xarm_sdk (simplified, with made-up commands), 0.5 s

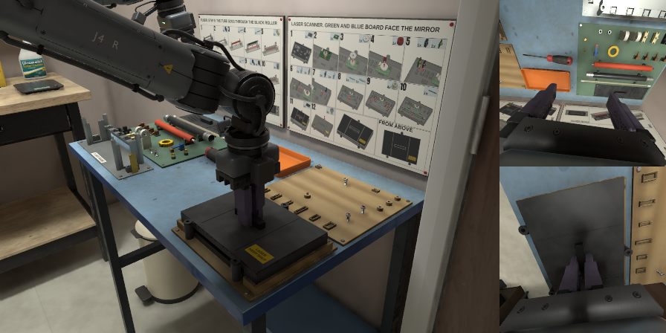R 186 -246 46, 0 0 -100, 100 -1 0, 13. L 323 170 235, 19 -2 -98, 12 99 0, 94. Base. Camera -147 -679 385, 56 72 -41, 78 -62 -3
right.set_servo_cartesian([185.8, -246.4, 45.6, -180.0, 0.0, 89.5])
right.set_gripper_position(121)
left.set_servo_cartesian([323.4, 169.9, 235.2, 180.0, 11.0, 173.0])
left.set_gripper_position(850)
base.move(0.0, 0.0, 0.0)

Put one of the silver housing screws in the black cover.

right.set_servo_cartesian([185.9, -246.3, 45.6, -180.0, 0.0, 89.4])
right.set_gripper_position(257)
left.set_servo_cartesian([323.4, 170.0, 235.2, 180.0, 11.0, 173.0])
